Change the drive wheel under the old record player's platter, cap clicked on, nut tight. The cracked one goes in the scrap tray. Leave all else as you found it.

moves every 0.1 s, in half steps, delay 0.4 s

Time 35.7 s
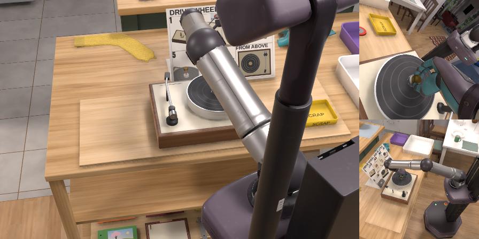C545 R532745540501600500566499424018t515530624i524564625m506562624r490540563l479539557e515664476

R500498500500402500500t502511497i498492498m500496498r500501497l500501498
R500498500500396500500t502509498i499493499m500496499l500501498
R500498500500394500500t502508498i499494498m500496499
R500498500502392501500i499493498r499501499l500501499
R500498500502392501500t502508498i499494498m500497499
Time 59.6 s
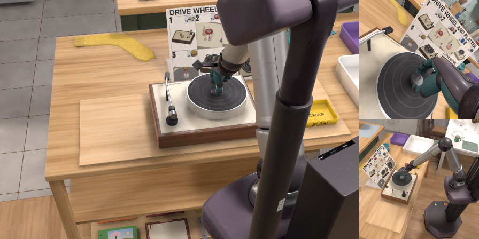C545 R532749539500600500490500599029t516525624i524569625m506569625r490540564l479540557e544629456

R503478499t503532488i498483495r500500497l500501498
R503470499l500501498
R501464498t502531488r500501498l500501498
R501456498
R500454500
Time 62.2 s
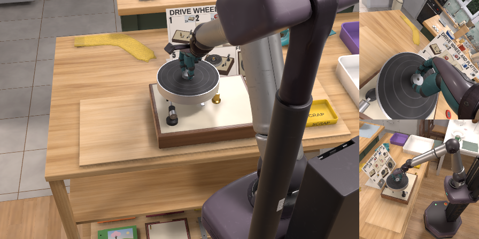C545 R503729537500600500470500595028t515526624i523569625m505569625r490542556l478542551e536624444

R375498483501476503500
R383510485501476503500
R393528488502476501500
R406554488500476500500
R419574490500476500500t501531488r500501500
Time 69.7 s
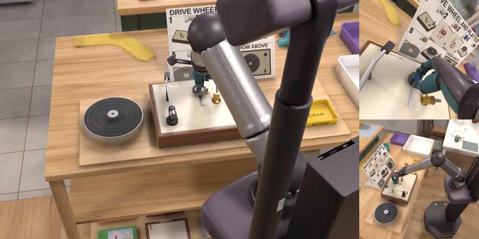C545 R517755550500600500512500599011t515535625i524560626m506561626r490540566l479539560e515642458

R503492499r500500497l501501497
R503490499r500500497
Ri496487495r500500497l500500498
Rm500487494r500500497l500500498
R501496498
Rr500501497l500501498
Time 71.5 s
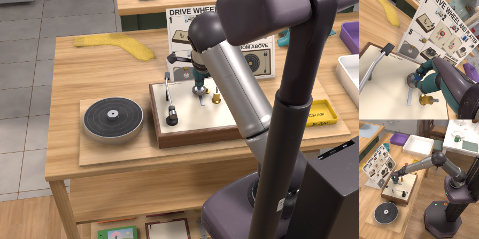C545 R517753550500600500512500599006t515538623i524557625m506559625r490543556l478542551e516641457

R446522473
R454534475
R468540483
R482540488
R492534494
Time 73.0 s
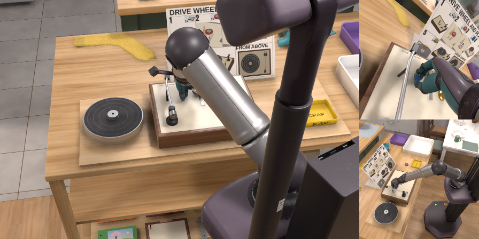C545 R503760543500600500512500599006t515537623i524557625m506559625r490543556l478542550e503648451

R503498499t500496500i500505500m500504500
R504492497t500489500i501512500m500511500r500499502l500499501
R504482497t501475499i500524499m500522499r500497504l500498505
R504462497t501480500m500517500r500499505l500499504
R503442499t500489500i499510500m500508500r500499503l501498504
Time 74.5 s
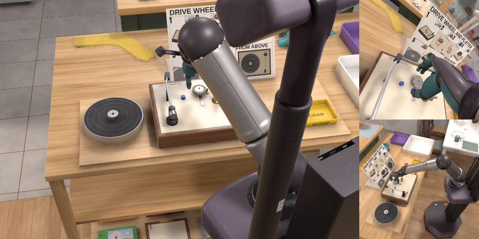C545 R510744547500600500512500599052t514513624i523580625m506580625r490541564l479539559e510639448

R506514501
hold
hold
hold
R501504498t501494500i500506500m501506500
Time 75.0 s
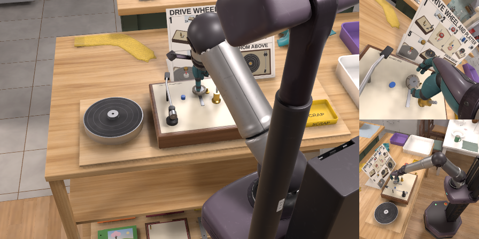C545 R517752551500600500512500599052t514513624i523580625m506580625r490540566l479539560e515641457

R501512498
R502522496m500505500
R502528496t500498500
R502526496
R501520498
hold
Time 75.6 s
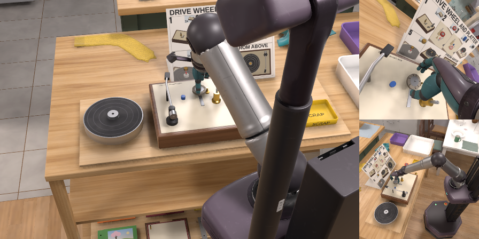C545 R517754551500600500512500599062t515508624i523586625m507586625r490540566l479539560e515642457

hold
hold
Rt500506500i500495500m500495500
hold
Rt500506500i500495500m500495500
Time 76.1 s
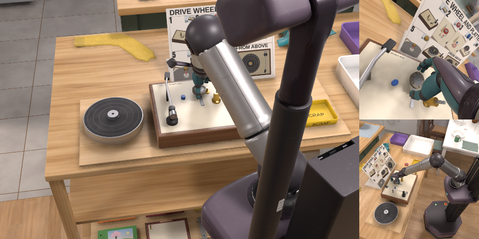C545 R517758551500600500512500599064t515507624i523586625m506586625r490540566l479539560e514645460

Rt500505500i500495500m500495500
Ri500495500m500495500
Rt500504500i500495500m500495500
Rt500504500i500495500m500495500
Rt500499500i500495500m501500500
Rt500503500i500499500m500498500
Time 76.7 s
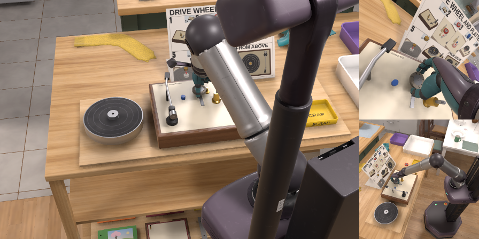C545 R517758551500600500512500599050t515515624i523579625m506579625r490540566l479539560e514645460

Rt500509499i500497500m500496499r500501498l500501498
Rt501514498i499495499m500493498r500500497l501500497
Rm500494498r500500497l501500497
R503496499t501513498i499492499m500492498r500500497l501500497
R503492499r500500497
R504486500r500500497l500500498
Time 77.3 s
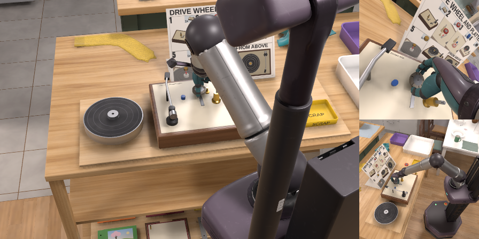C545 R517758551500600500512500599044t515517624i524576626m506576626r490540565l479539558e514645460

R503476499r500500497l500500498
R503468499
R503466499t500514498r500501497l500501498
R503470499
R501480498
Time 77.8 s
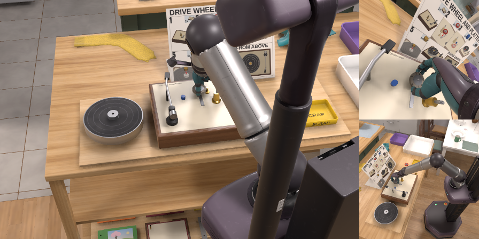C545 R517757551500600500512500599043t516517624i524575626m506576625r490540560l479539554e515644459

hold
Ri500494499r499501499l500501499
R503498499
hold
Ri499494499r500502499l500501500
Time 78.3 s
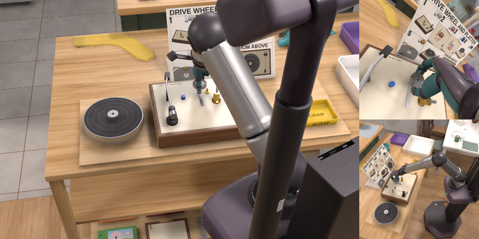C545 R517751551500600500512500599043t516517624i524575626m506576625r490541557l479540552e515641457

R504492497
R508482498500502500500
R520466497500504500500
R540450494500506500500
R568444491500508500500
R599446490500512500500
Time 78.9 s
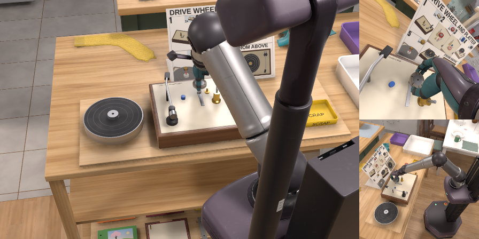C545 R517751551500600500512500599043t515517624i524574626m506576625r490543556l478542551e516641456

R624464485500514500500
R638486484500514500500
R646508481500514500500
R650524483500514500500
R650532483500514500500
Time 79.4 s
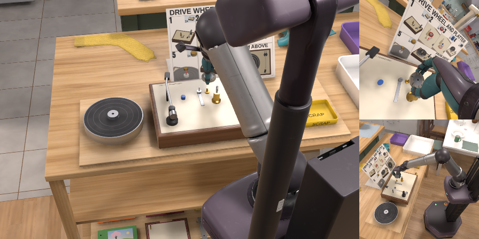C545 R527742550500600500517500599043t515517624i524574626m506576625r490543556l478542551e521635453

R648536482500512500500
R647540479500512500500
R650542479500514500500
R650544479500514500500
R648544478500514500500
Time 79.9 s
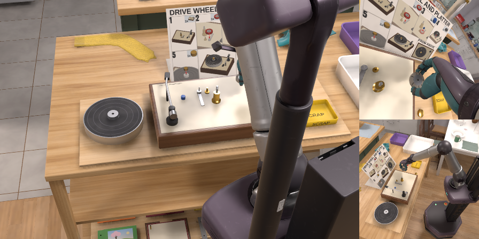C545 R557743546500600500527500596043t515517624i524574626m506576625r490543556l478542551e538631456

R646544478500514500500
R644544477500514500500
R634542479502512501500
R620540480502512501500
R594534485
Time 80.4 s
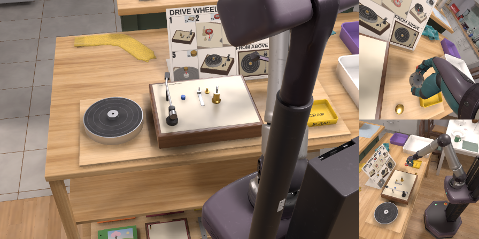C545 R589752542500600500536500593043t515517624i524574626m506576625r490543556l478542551e562633463

R567526490501506498500
R540516494
R520508497
R506502497
hold
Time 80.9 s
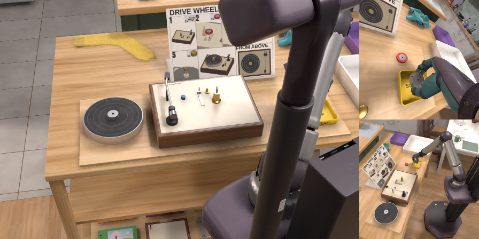C545 R617762538499600500544500590043t515517624i524574626m506576625r490543556l478542551e585640464

hold
Rt502514498i499493499
hold
R497498496
hold
R496498498
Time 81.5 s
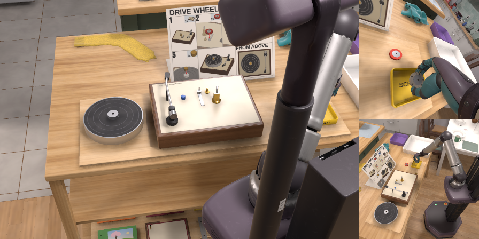C545 R622764538500600500545500589043t515517624i524574626m506576625r490543556l478542551e589642464

hold
hold
R499498497
hold
hold
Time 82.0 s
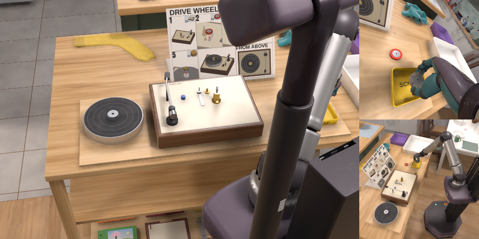C545 R621764538500600500545500589043t517517624i524574626m506575625r490543556l478542551e588642464

R500504496t500514498m500494499
R500512496
R502526496
R501538498
R501544498
R499546497
R501540498
R501532498
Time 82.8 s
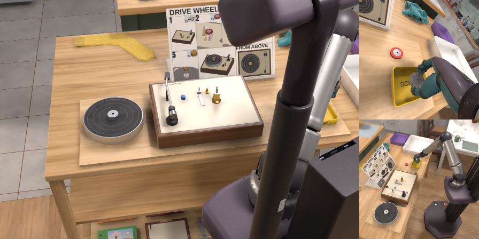C545 R622767538500600500546500589043t516517624i524575626m506576626r490543556l478542551e589643465

R501520498
hold
hold
hold
Rt499510499i499495499m500495499
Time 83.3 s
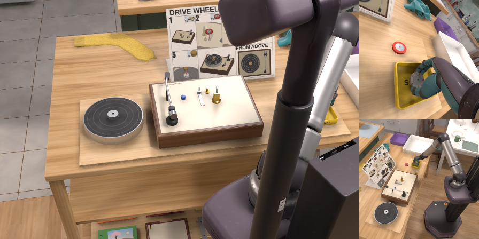C545 R622776538500600500545500589043t516517624i524575626m506576626r490543556l478542551e593649469

R500496496t500503500i500498500m500498500
Rt500499500i500501500m500501500
R500494496t501497500i500504500m500503500
R499488497t500496500i500505500m500505500
R500478500t500494500i500507500m500506500r500498504l501498503
R493464512500498500500t499497500i500505500m500504500l500499503
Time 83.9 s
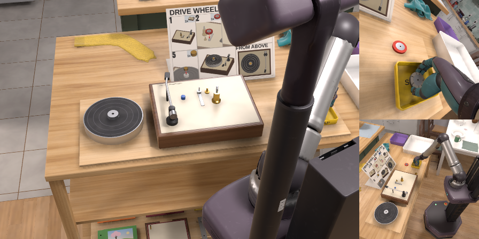C545 R622777538500600500545500589044t515516625i524575626m506576626r490543556l478542551e593650469

R484452530500494500500i500502500r500498507l500498505
R468452560500488500500r500500504l500499503
R454460586500484500500r500500504
R444476608500482500500r500500502l500500502
R443492615500482500500r500500502
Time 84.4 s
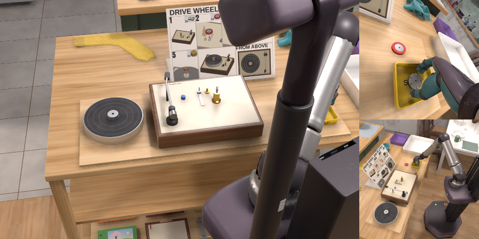C545 R622774538500600500545500589057t516511625i524582626m506582626r490541559l478541553e592648468

R451506596500486500500r500500502
R461514572502490501500l501500501
R476516540r500499501l501499502
R489514517l501500501
R496510503l500500501
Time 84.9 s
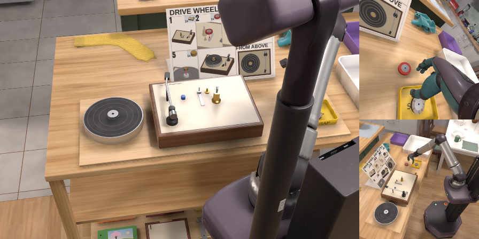C545 R612767559500600499534501594057t515511625i524582626m506583626r490541565l478540558e583652476

hold
hold
hold
hold
R499502497t500497500i500503500m500503500
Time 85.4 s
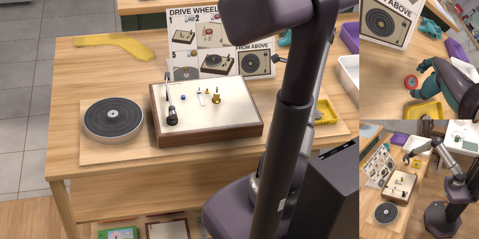C545 R608770566500600500531500595057t515511625i524582626m506583626r490540566l479539559e582656479

R497508496
R497520496
R497530496
R497532496
R497528496
R497520496
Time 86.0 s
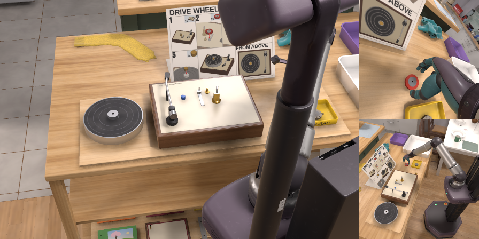C545 R608771566500600500531500595062t515509625i524585626m506585626r490540566l479539560e582657480

R497512496
hold
R499502497
hold
hold
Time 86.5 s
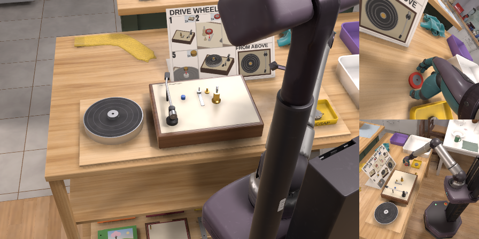C545 R608778566500600500531500595062t515508625i524585626m506586626r490540566l479539560e583660482

Rt500511500i500489500m500489500
Rt500510499i499496499m500495499r500500499l500500499
Rt502527495i499488498m500486497r500500497l500500497
Rt504543486i498480495m499479493l501500497
Rt504541485i498478495m499478493r500500497
R499498497t503540485i498477495m499476493r500500497l501501498
Rt503538486i498478495m500478493l500500498
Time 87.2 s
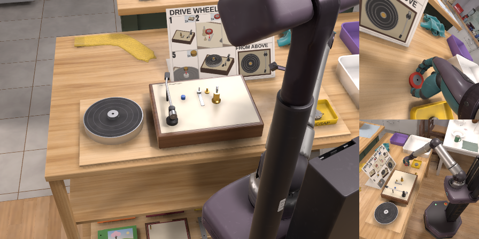C545 R607778566500600500531500595048t515516624i523579625m506579625r490540565l479539559e583661482

R499496497t502533489i499482497m500481495r500500497l500500498
R499494497t501527493i499487498m500486497r500500497l500500498
R499492497t500518496i499491499m500490498l500501498
R498484499t499509499i499495500m500494499r500501497l500501498
R498474499t499505499i500498500m500496499l500501498
